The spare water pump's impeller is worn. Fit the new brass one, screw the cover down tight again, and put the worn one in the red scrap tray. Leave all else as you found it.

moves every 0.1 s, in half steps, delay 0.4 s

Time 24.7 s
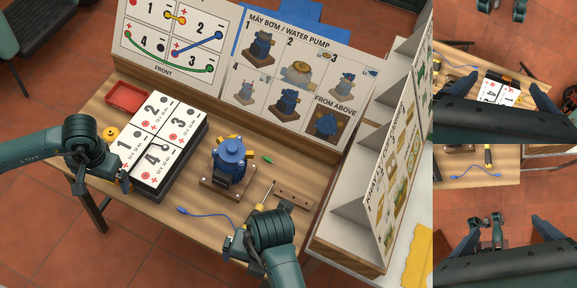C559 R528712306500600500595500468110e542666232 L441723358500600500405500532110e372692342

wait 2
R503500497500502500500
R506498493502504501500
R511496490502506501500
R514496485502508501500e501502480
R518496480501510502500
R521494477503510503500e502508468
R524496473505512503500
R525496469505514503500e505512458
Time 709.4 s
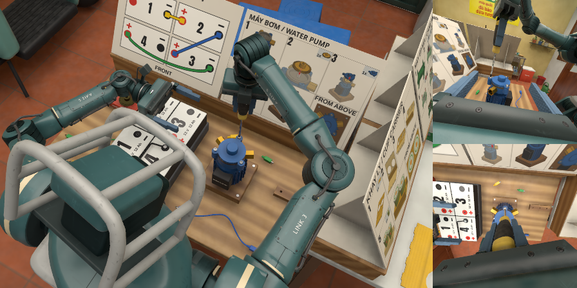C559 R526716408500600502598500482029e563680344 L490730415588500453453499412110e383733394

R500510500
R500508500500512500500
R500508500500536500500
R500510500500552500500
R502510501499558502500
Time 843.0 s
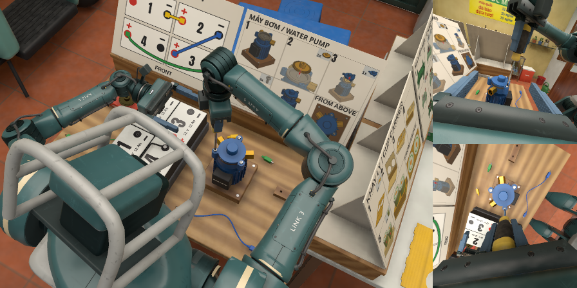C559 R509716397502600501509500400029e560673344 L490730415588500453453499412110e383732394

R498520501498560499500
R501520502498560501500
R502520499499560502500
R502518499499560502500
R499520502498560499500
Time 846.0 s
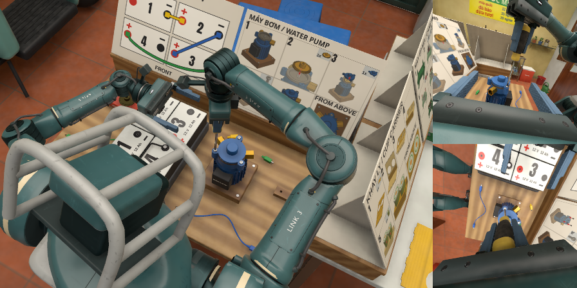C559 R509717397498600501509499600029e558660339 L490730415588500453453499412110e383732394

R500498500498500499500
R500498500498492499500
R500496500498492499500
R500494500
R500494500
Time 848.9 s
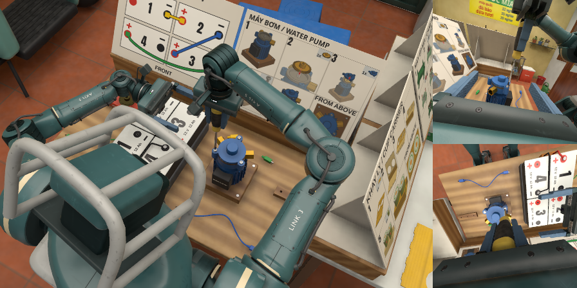C559 R509715397500600498406500535029e559667342 L490730415588500453453499412110e383732394

R500500500500408500500
R500498500500408500500
R501500498500408500500
R498500499500406500500
R500500500500406500500
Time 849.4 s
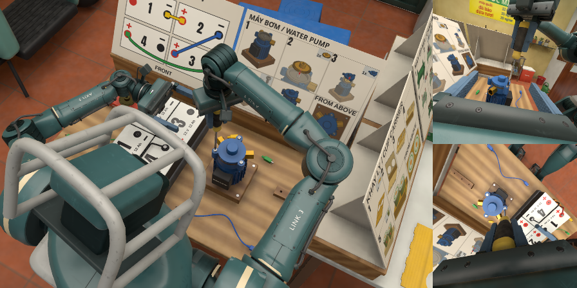C559 R509715397501600499412500452029e560671344 L490730415588500453453499412110e383732394

R500500500500408500500e502504501
R501500498500408500500
R500500500500408500500
R500500500500408500500
R500500500500408500500
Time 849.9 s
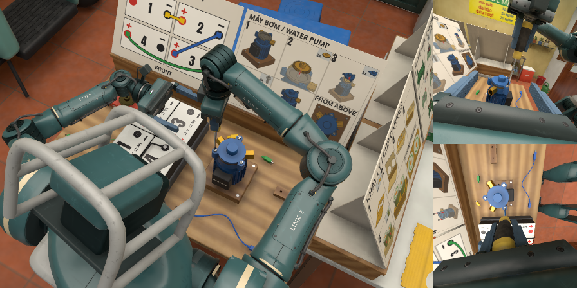C559 R509715397502600500487500401029e560674345 L490730415588500453453499412110e383732394

R500500500500406500500e501492496
R499500502498406499500
R500498500500408500500e501496498
R500500500500426500500
R502498501500462500500
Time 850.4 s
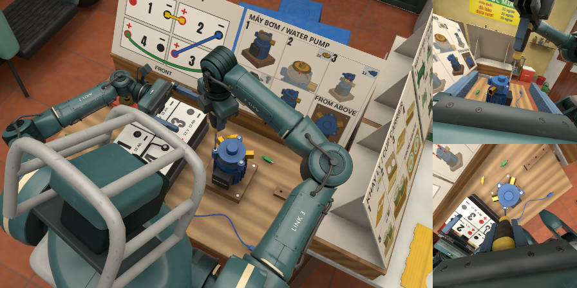C559 R508715397501600501559500419029e561676345 L490730415588500453453499412110e383732394

R500500500500488500500
hold
hold
hold
hold
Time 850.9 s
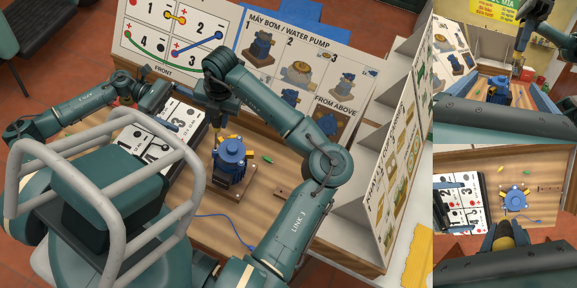C559 R509715397500600502594500467029e561675344 L490730415588500453453499412110e383733394

R500498500
hold
R499498502
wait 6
R502500501
R502504501
R500506500
R500506500
R500506500
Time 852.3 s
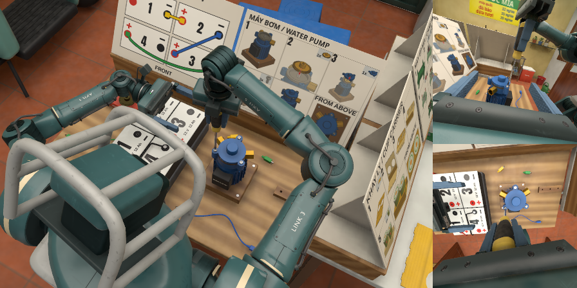C559 R509715397500600502595500467029e561675344 L490730415588500453453499412110e383733394

R501506498
R500506500
R500506500
hold
hold
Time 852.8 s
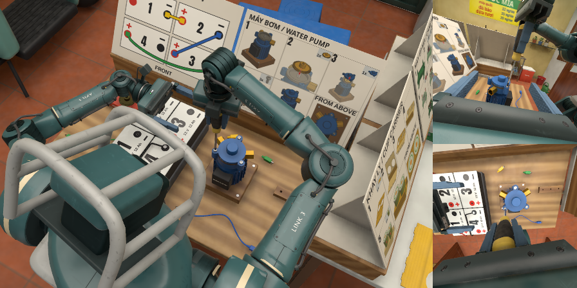C559 R509716397500600502595500467029e561676344 L490730415588500453453499412110e383733394

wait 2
R500508500
R500512500
R500516500
R500516500
R499518502498510499500
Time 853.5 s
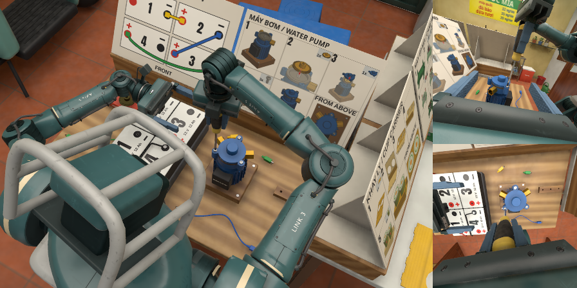C559 R509716397500600502594500467029e561676344 L490730415588500453453499412110e383733394

R501520502498532501500
R501520502498552501500
R501520498500558500500
R501518498500560500500
R499520502498560499500
